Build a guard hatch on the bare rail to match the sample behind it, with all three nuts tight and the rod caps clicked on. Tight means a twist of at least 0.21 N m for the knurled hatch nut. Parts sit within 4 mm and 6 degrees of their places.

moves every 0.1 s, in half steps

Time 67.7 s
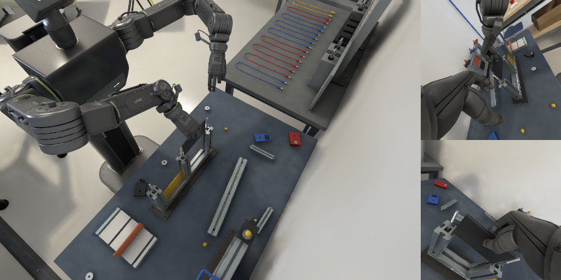C560 R488677360509600503583494445003t513534604i518549605m504549604r492534556l482533550e422603316 L504660408500600500506500600054t513494605i520427605m506427605r491466555l482467550e477630497

R495510495498500501500
R495506497494500502500
R497506503493500504500
R500506506493500504500
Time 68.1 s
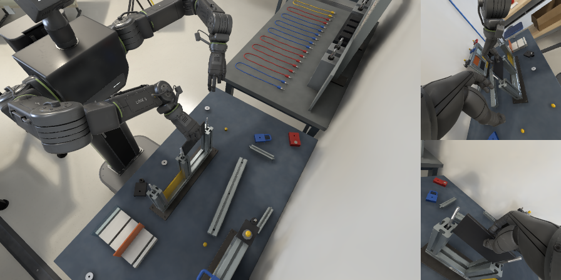C560 R487678360508600500583493445003t513534604i518549605m504549604r492534556l482533550e423604317 L504660408500600500506500600054t513494605i520427605m506427605r491466555l482467550e477630497

R502506506493500504500
hold
R498500501
hold
hold
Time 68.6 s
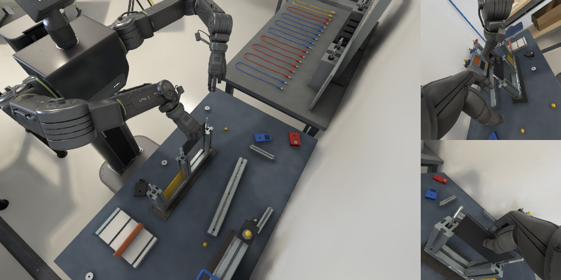C560 R488679360506600497584493446003t513534604i518549605m504549604r492534556l482533550e425604319 L504660408500600500506500600054t513494605i520427605m506427605r491466555l482467550e477630497

R498518501
R498538501
R498564501
R498582501e526548509
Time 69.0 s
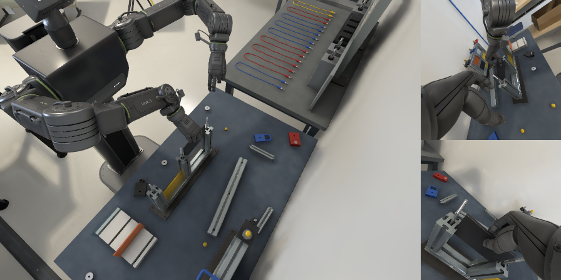C560 R488685360506600497584493445003t513534604i518549605m504549604r492534556l482533550e427608319 L504660408500600500506500600054t513494605i520427605m506427605r491466555l482467550e477630497

R496600499e528558511
R496608499500500500500e529566515
R496608501e528584511
R496600501e518594497
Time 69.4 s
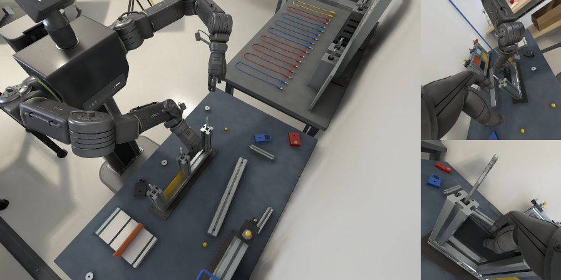C560 R488702360506600497584493445003t513534604i518549605m504549604r492534556l482533550e432619321 L504660408500600500506500600054t513494605i520427605m506427605r491466555l482467550e477630497

R496582499
R498562499
R498542499
R496526501e501536498
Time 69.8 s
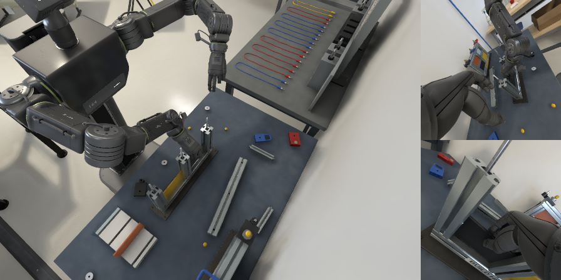C560 R488717360506600497584494446003t513534604i518549605m504549604r492534556l482533550e434631321 L504660408500600500506500600054t513494605i520427605m506427605r491466555l482467550e477630497

hold
R498504499
hold
hold
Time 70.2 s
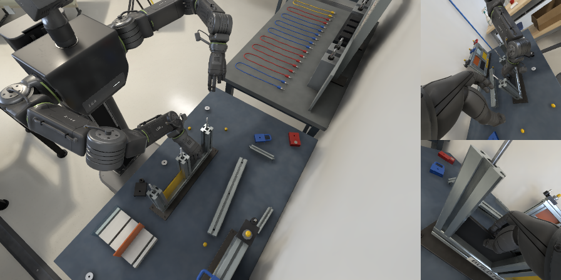C560 R488719361506600497584493446002t513534604i518549605m504549604r492534556l482533550e433634320 L504660408500600500506500600054t513494605i520427605m506427605r491466555l482467550e477629497

hold
Rt500502499i500498499m500499499
Rt501500500i500499500m500499500
Rt500499500i500501500m500501500
Rt500499500i500502500m500502500
Rt500498500i500503500m500503500
Rt500497500i500503500m500503500
Rt500492500i500506500m500506501
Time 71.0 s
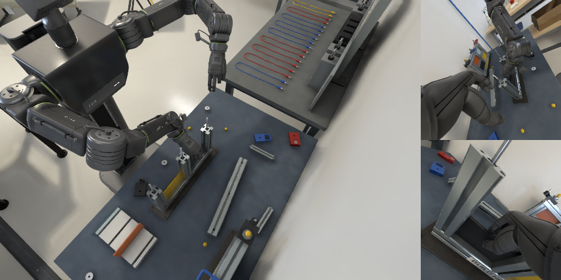C560 R488719360506600497584493446008t513531604i518552605m504552604r492534556l482533550e433634320 L504660408500600500506500600054t513494605i520427605m506427605r491466555l482467550e477630497

Rt499492500i501504500m501504501
Ri502502500m501502501
hold
R498486501t500498500i501500500
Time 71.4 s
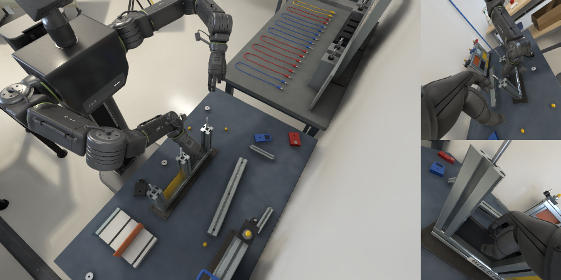C560 R488719361506600497584493446019t512524604i519555605m505556605r492534556l482533550e433634320 L504660408500600500506500600054t513494605i520427605m506427605r491466555l482467550e477630497

R499462502
R507438502
R523422502e496452499
R541408491e494444502
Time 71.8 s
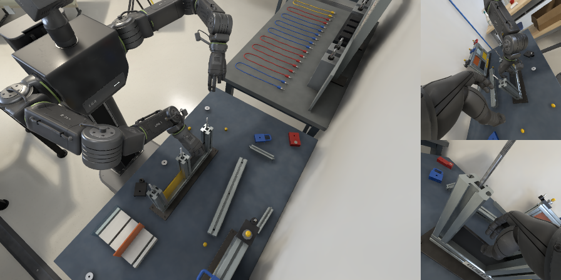C560 R490710361506600497584493445020t513523604i520556605m505555605r492534556l482533550e433629319 L504660408500600500506500600054t513494605i520427605m506427605r491466555l482467550e477630497

R556394470500498500500e485438492
R552394456e478442481
R538412452
R521440465
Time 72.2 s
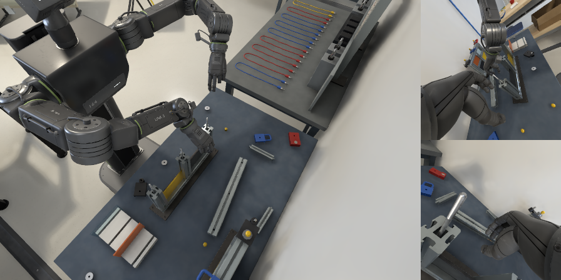C560 R499692355506600497584494446021t513523604i520556605m505555605r492534556l482533550e429618317 L504660408500600500506500600054t513494605i520427605m506427605r491466555l482467550e477630497

R509470479
hold
hold
hold
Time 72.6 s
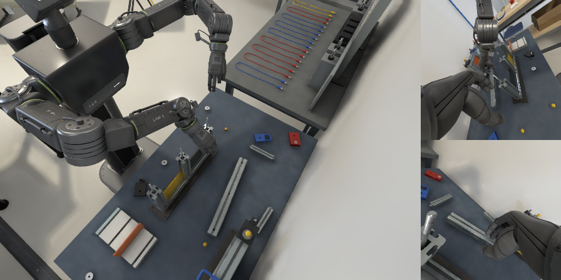C560 R501688352506600497584493446021t513523604i520556605m505555605r492534556l482533550e428617316 L504660408500600500506500600054t513494605i520427605m506427605r491466555l482467550e477630497

R496498499
B502502500
B508509500
R500500500500502500500 B518518500
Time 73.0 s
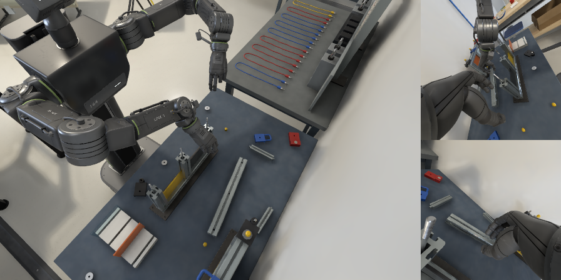C560 R503688353507600497584493446021t513523604i520556605m505555605r492534556l482533550e430617316 L506659409501600500506500600054t513494605i520427605m506427605r491466555l482467550e479630498

B527528499
B533535499
B538541499
B542544499
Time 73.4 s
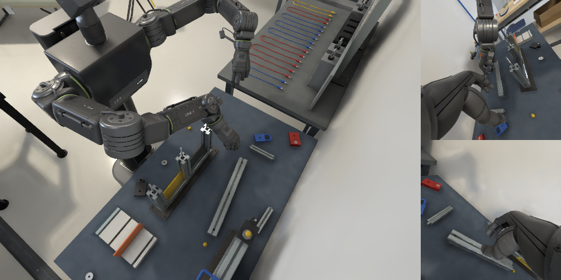C560 R522689357506600497583494445021t513523604i520556605m505555605r492534556l482533550e450617321 L526660413500600500506500600054t513494605i520427605m506427605r491466555l482467550e499630502

B543545499
B541543499
B538540499
B533535500
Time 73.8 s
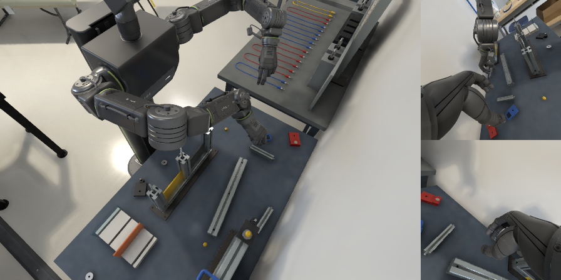C560 R550689364506600497583493445021t513523604i520556605m505555605r492534556l482533550e474617327 L554660420500600500506500600054t513494605i520427605m506427605r491466555l482467550e524630508

B526527500
B517518500
B508508500
hold
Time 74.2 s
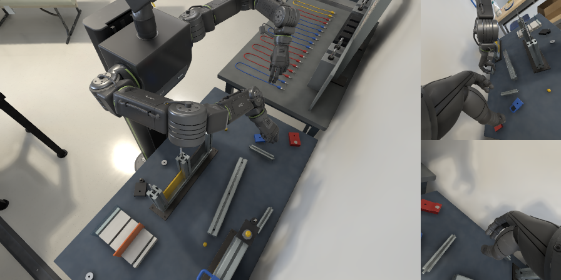C560 R559689366506600497583493445021t513523604i520556605m505555605r492534556l482533550e485617329 L563660422500600500506500600054t513494605i520427605m506427605r491466555l482467550e536630511

hold
hold
hold
R503514481501500502500t500498500i500502500m500502500
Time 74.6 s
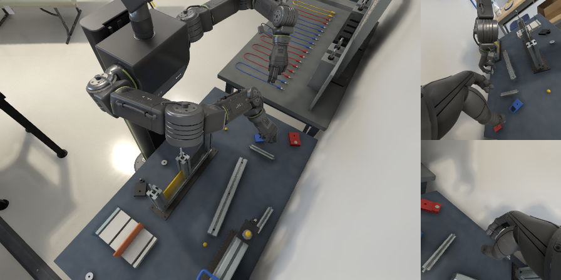C560 R558689365506600497583493445021t513523604i520556605m505555605r492534556l482533550e486617330 L562660422500600500506500600054t513494605i520427605m506427605r491466555l482467550e536630511

R502528454501500504500t500493500i500508500m500508500
R500546419504500505500t500492500i500509500m500509500 L493496498
R501564394505500505500t500493500e472560445
R505578376506500507500e470570446
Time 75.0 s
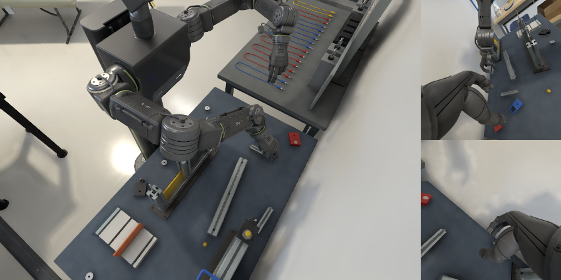C560 R559698351502600499583498445037t512515604i520564605m505564605r492534556l482533550e482623323 L562659421500600500506500600054t513494605i520427605m506427605r491466555l482467550e536630511

R509584369504500507500
R513586370504502507500
R518586370504506505500
R520586370503508503500
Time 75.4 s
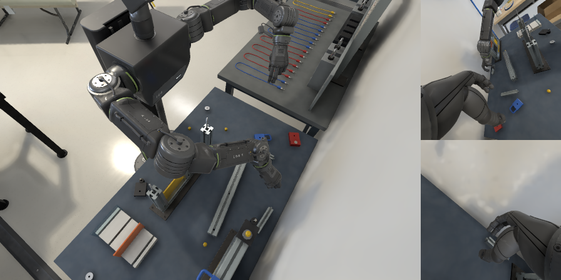C560 R562714327497600502582504443038t512514604i520565605m505565605r492534556l482533550e478635317 L562660422500600500506500600054t513494605i520427605m506427605r491466555l482467550e536630511

R517584368501510502500
R502578368498508499500e496566507
R486568375495506495500e490556501
R476556399494502493500e486544496
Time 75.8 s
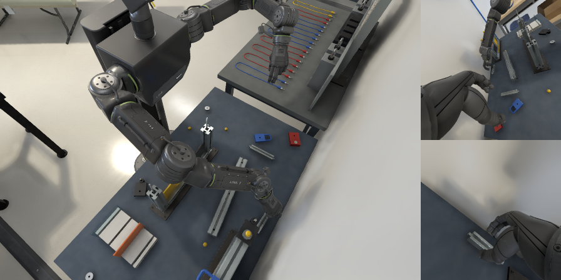C560 R562728304497600502580504440039t512514604i520565605m505565605r492534556l482533550e478647317 L562660421500600500506500600054t513494605i520427605m506427605r491466555l482467550e536630511

R476546430494502493500
R483528463496500495500
hold
hold
